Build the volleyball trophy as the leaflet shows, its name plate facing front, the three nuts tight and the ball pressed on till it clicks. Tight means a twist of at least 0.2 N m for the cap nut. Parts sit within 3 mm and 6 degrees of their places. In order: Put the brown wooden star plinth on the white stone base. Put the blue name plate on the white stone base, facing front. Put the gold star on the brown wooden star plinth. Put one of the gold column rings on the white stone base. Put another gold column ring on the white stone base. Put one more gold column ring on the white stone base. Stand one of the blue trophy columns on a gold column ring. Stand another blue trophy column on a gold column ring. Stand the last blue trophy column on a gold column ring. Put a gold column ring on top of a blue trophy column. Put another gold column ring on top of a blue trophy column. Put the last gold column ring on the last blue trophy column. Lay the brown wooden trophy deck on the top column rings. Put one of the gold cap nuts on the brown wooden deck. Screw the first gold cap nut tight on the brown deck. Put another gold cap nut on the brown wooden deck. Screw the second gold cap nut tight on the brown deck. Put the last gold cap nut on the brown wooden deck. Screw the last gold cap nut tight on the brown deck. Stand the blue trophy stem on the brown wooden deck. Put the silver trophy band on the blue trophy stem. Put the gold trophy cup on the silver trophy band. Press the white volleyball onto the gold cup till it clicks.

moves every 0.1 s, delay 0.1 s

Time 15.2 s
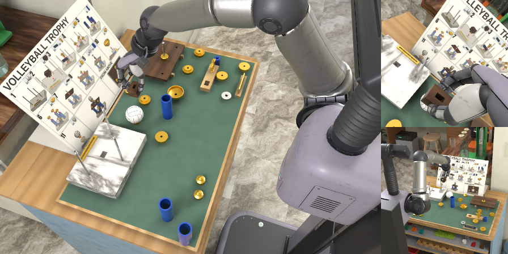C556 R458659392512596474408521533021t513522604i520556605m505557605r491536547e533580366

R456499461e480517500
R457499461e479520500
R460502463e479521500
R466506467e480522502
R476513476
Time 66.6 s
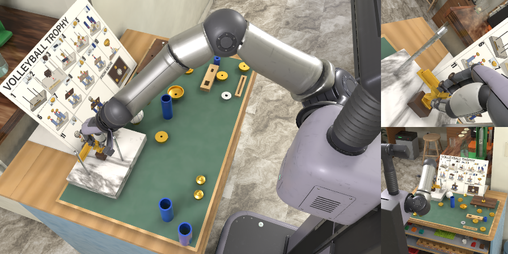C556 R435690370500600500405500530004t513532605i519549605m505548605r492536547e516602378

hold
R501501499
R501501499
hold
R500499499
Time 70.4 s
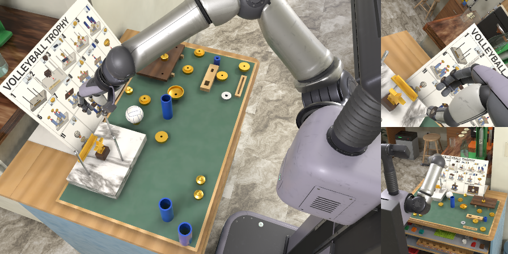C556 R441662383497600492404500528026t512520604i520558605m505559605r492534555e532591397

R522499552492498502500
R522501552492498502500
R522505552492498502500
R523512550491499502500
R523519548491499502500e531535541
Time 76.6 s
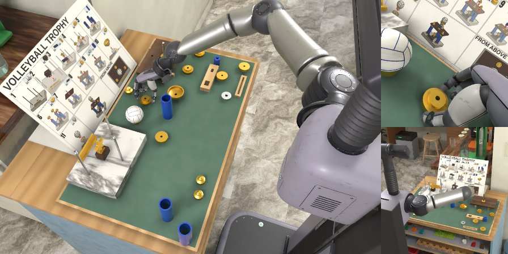C556 R460710427491593464403500525026t514510605i513560606m505536562r492534556e551633432

R500500499t500510499i501492498m500500498r500500498
Rt500516498i501487497m500500497
Rt500517498r500500497
Rt500517498i502486497m500500497
Rm500500497r500500498
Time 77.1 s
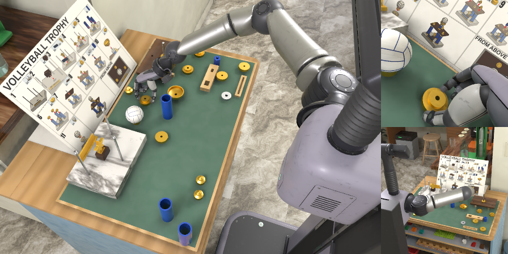C556 R460710427491593464403500525023t513512605i512558605m505536560r492534553e551633432

Ri502486496r500500498
Rm500500497r500500498
hold
Rm500500497r500500498
hold
hold
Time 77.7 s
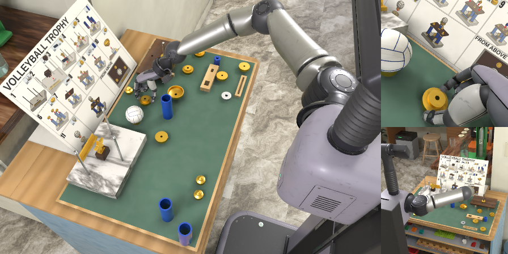C556 R460710427491593464403500525023t513512605i512558605m505536554r492534549e551633432

R501497499m500501499r500501498
R501494499
R500488499t500514498i502488497
R499483499t500509499i501492499m500501499r500501499e505494502
R500477499t501508499i501494499m500501500
R501471499m500500501r500501500
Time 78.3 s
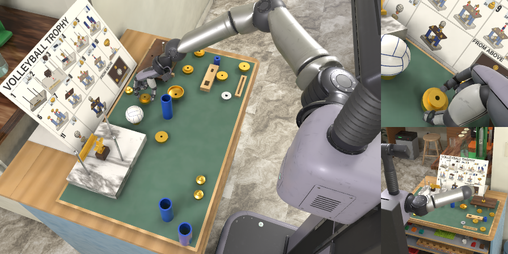C556 R460706427490593464403500525024t513512605i513559606m505538553r492535547e552630432

R501465499t501507499r500500501
R501459499i501492498
R500455497500501500500
R498452493
R494452487500502500500
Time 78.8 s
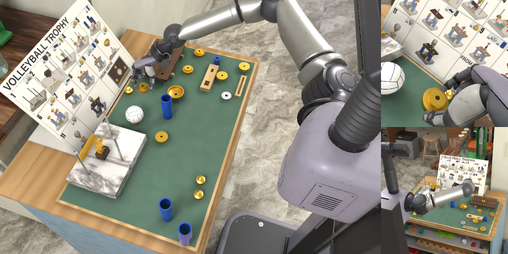C556 R460692427490593464403500525024t513511604i513559605m505537554r492536548e555623433

R490454481500503500500
R486459474500505500500e492472486
R484464469500506500500
R482468465500507499500
R481469464500507499500
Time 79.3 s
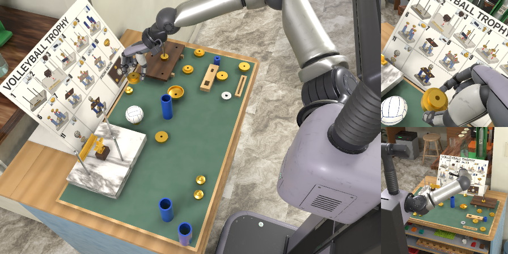C556 R455672418488593464405500532024t513511604i513559605m505537554r492536548e553608427

R481471463500507500500
R480474463500507500500
R480479463500507500500e479474470
R480485464500507500500
R483492466500506501500
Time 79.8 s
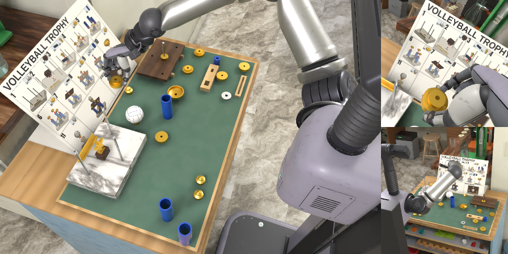C556 R446661402485593466409500542024t513511604i513559605m505537554r492536548e543595414

R485497470501505501500
R488500475500504500500
R491500480500504500500
R493500486
R496500491
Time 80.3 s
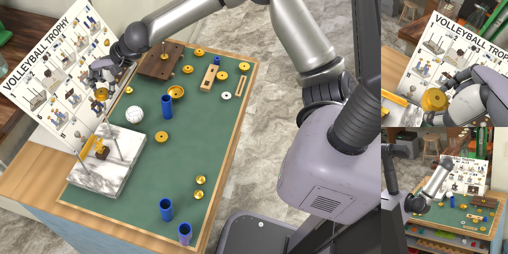C556 R440660391482593467412500548024t513511604i513559605m505537554r492536548e537590403

R498499494500501500500
hold
R500499498
hold
hold
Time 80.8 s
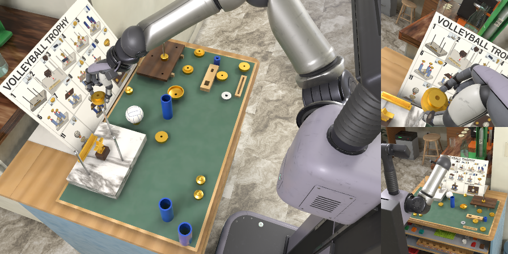C556 R439660389481593467413500549024t513511604i513559605m505537554r492536548e536590401

R501501499
R501502499
R501505499
R500507498e497503500
R500511498
R500513498
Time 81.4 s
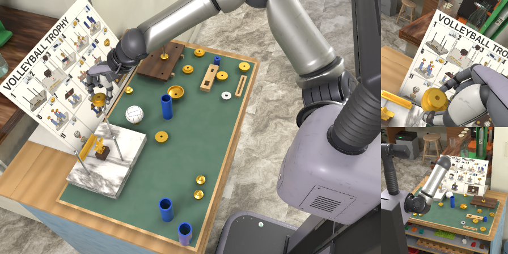C556 R439663389482593467413500549024t513511604i513559605m505537554r492536548e535591401

R500513498
R500511498
R500507498
R501505498
hold
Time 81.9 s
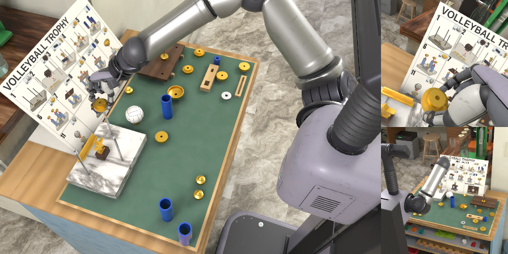C556 R438667389482593467413500549024t513511604i513559605m505537554r492536548e533591400

hold
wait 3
R501500499
hold
R501501499
R500502499
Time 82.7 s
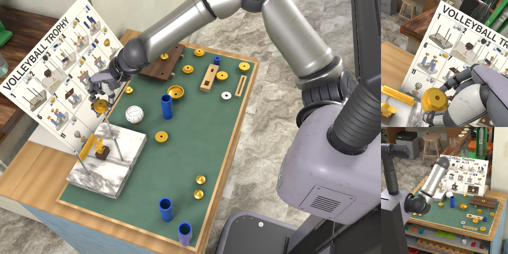C556 R439668389481593467413500549024t513511604i513559605m505537554r492536548e532591399

R500502499
R500503499
R500502499
R500503499t502508499i501494499m500500501
R500502499
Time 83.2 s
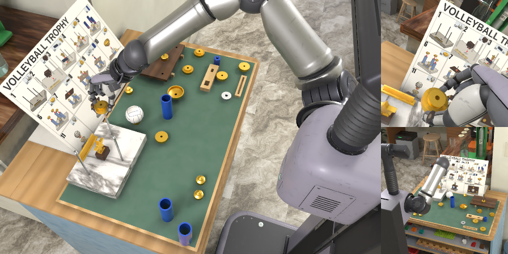C556 R438669389482593467413500549024t513511604i513559605m505537554r492536548e532592399

R500504499
R500505499
R500506498
R500506498
R501506498
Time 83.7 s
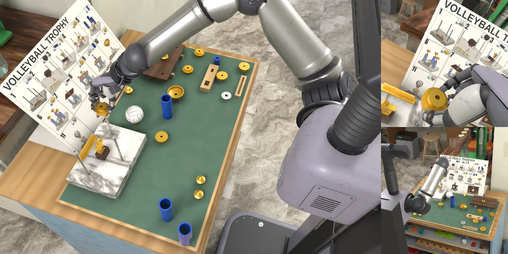C556 R438671389481593467413500549024t514512604i513559605m505537555r492536548e530592398

R500499499t500509499i500493498
R500498499i501492498m500500499
Ri501491498
Rr500500499
hold
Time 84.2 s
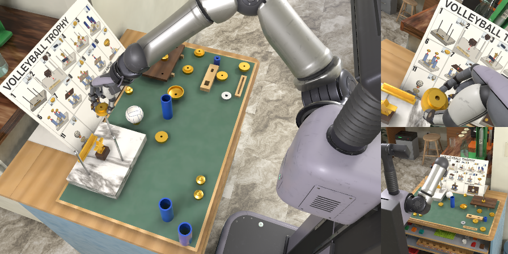C556 R438671389482593467413500549022t514513604i513558605m505537554r492536548e531592398

hold
Rt500506500i500494499
Rr500500501
R501500499m500500501
R501501499t500507499i501494499
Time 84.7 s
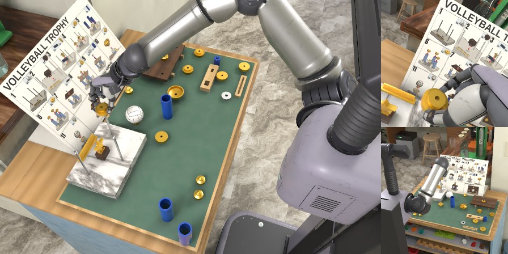C556 R438671389481593467413500549022t514513605i512558605m505537554r492536548e531592398

R501502498
R500502498
R500502499
R500502499
R501502499
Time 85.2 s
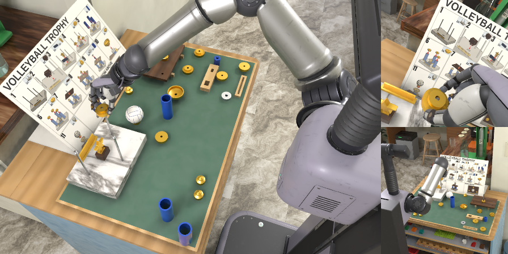C556 R438672389481593467413500549022t513514604i512558605m505537555r492536548e530592397

R501503498
R501505498
R501506499
R501507499
R501507499
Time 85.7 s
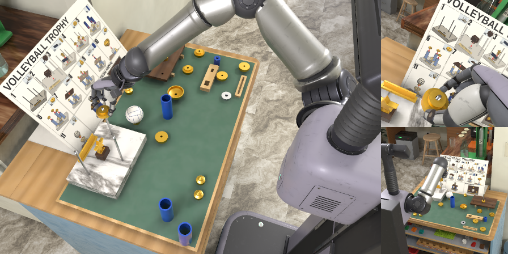C556 R439675389482593467413500549022t513514604i512558605m505537555r492536548e529593396

R500506498
R500506498
R500506498
R501506499
R500506499
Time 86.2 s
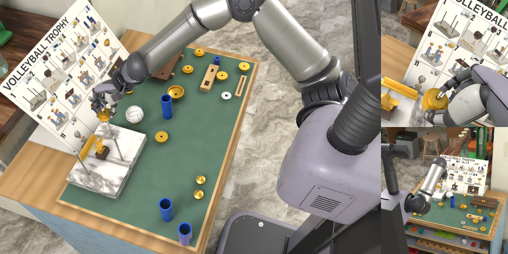C556 R438678389482593467413500549022t513514604i512559605m505537555r492536548e527593394

R501507499
R500507499
R501506499
R501506499
R501506499
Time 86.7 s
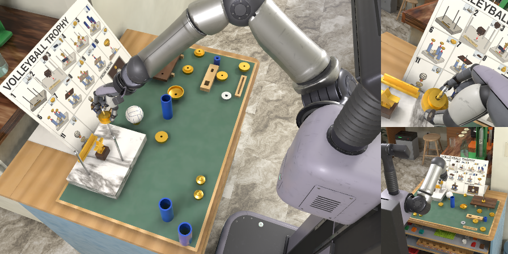C556 R438681389482593467413500549022t513514604i512558605m505537555r492536548e526594392

R501507499
R500507499
R500506499
R501506499
R501506499
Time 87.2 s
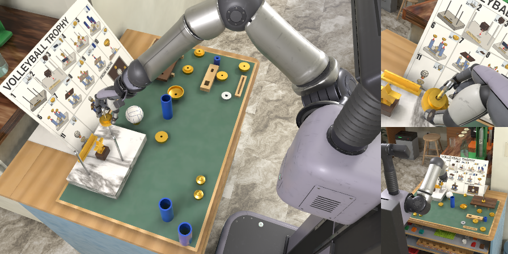C556 R438684389482593467413500549021t513514604i512559605m505537555r492536548e524595390

R501506499
R500506498
R501506499
R501506499
R501506499
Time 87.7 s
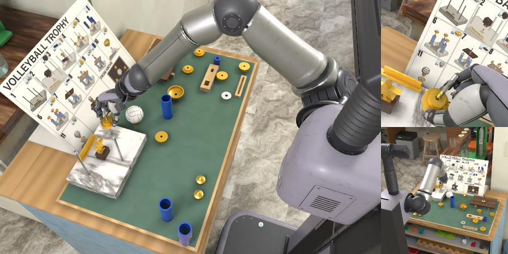C556 R439688389482593467413500549021t513514604i512559605m505537555r492536548e521597387

R501506499
R501506499
R500506499
R500506498
R500506499
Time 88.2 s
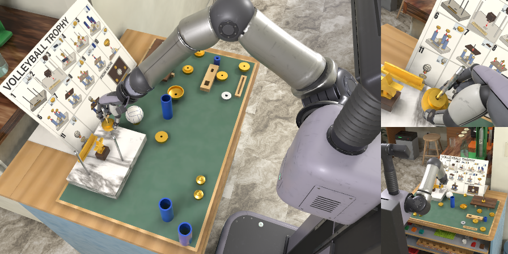C556 R438691389482593467413500549021t513514604i512559605m505537555r492536548e520598385

R501506499t499505500i501492499
R501507499
R501506499
R501506499
R501506499
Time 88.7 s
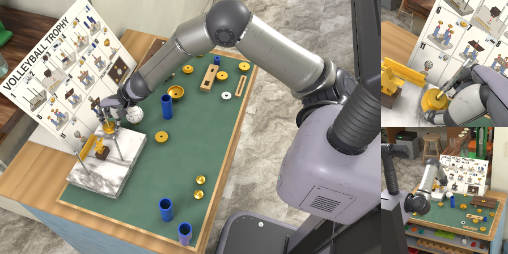C556 R438694389481593467413500549022t512513605i512558606m505537555r492536548e518600383

R501507499t501506499i501493498
R501507499
R501506499
R501506499
R501506499
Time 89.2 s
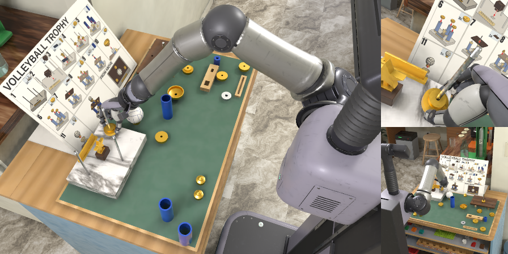C556 R439697389481593467413500549021t512514604i512558605m505537555r492536548e516602381

R501506499
R501506499e496505491
R501506499
R501506499
R501505499
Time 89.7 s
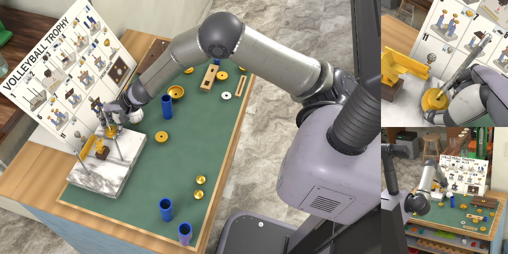C556 R439700389482593467413500549021t513514604i512558605m505537555r492536548e515605379

R501504499
hold
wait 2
Rt501504500i501495499
Rt500501500i500498500
Rt500499500i500501500
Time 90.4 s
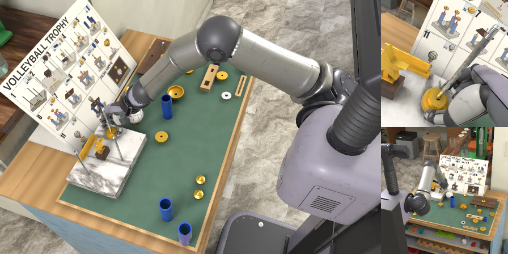C556 R439701389481593467413500549022t513514604i512559605m505537555r492536548e514606378

Rt500498500i500502500
Rt500497500i500503500
Rt500495500i500504500
Rt500493500i500511500m500499503r500499503
Rt500496500i500509500m500500505r500499504
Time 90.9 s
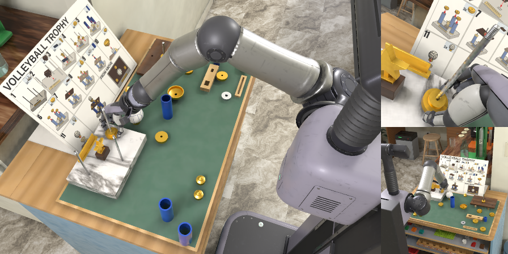C556 R439701389482593467413500549027t513511604i512562606m505537555r492536548e514606378

Rm500500505r500499505
Rm500500504r500499504
Rm500500503
Rr500500502
Rm500500501r500500501
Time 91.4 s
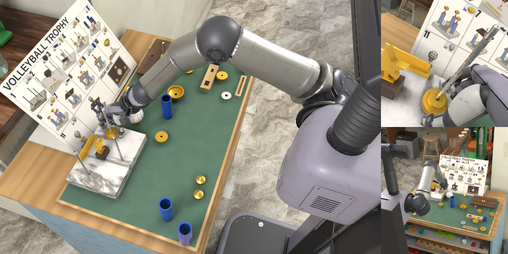C556 R439701389482593467413500549035t512506604i512571606m505537562r492534555e514605378

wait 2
R501495501
R502491502
R503484505
R505479507
R507471511
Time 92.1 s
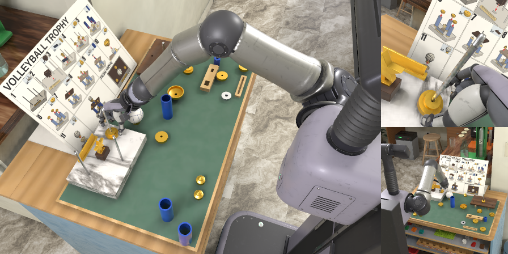C556 R439697390481593467413500549035t512506604i512571606m505537562r492534555e517602381

R510466516
R513460521
R517458526
R520459531
R524464536
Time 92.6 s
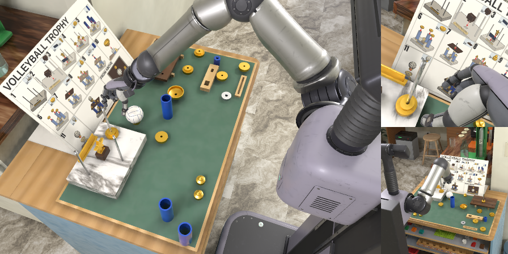C556 R445681400481593467413500550035t512507604i512571606m505537562r492534555e532594402

R529474539500499500500
R533483542
R534491542500499500500
R534496543
R533497543500499500500
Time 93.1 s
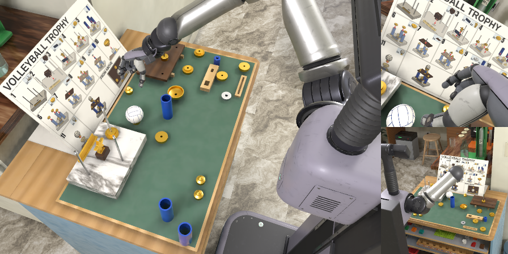C556 R459673419481593467413499549035t512507604i512571606m505537562r492534555e554599422

R533498543e546529530
R533497544500499500500
R533497544
R533497545500499499500
R533498544500499499500
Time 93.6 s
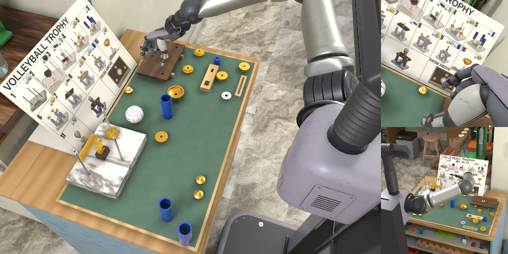C556 R473672438481592467412500548035t512507604i512571606m505537562r492534555e573612433

R533499544
R534500543501499500500
R534502543
R534505543
R533508544
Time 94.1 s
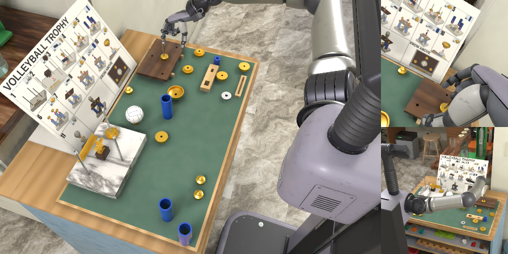C556 R488673458482593467412499547035t512507604i512571606m505537562r492534555e586623435

R533512544
R532514544
R532517543
R531520541
R529524537
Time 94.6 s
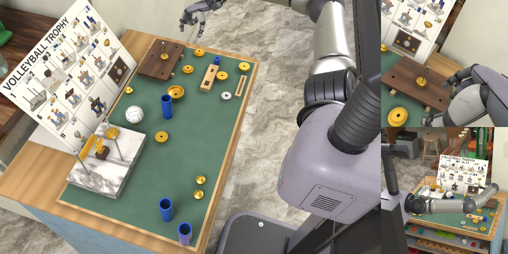C556 R501679476482593467411500546035t512507604i512571606m505537562r492534555e588628436

R521530527
R512535515
R505535505
R501530501500500500500
R500521499
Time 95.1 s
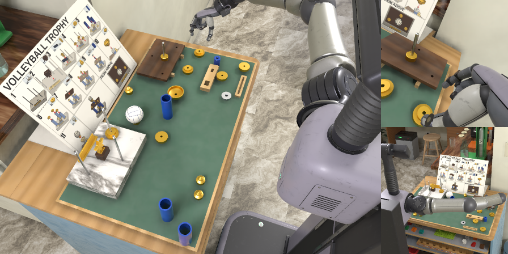C556 R508693485482593467411500546035t512507604i512571606m505537562r492534555e584630436

R500513499
R500506498
hold
hold
hold
hold
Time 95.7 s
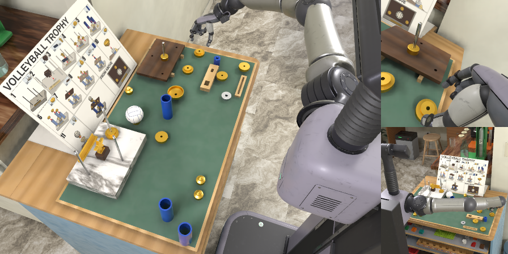C556 R508698485482593467411500546035t512507604i512571606m505537562r492534555e581631437

hold
hold
R499498498
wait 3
R500502499
R500505499
R500509499
R500513498
